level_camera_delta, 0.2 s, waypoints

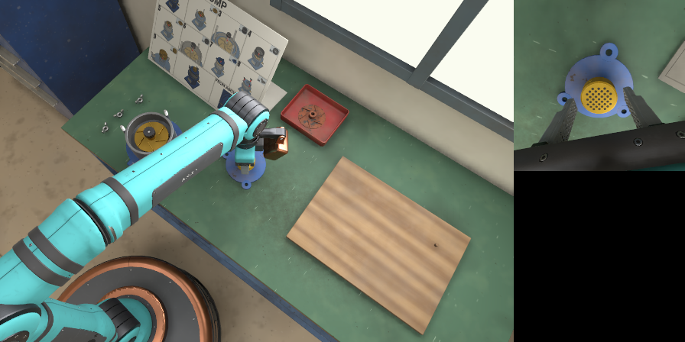R -9 874 383, 0 100 0, 2 0 100, 68. Camera 922, 2 93 37, 100 -2 0

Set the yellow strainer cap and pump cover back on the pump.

R500518500
